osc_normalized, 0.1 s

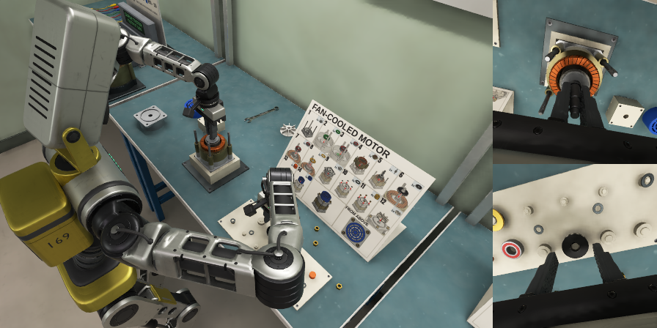R 408 -277 55, 0 0 -100, 0 100 0, 53. L 439 71 167, 0 -1 -100, 0 100 -1, 15. Base. Camera 23 -614 863, 43 53 -73, 77 -64 0

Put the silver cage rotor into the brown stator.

[0.000, 0.000, 0.000, 0.000, 0.000, 0.000, 0.04, 0.000, 0.000, -0.035, 0.000, 0.000, 0.000, 1.00, 0.000, 0.000, 0.000]
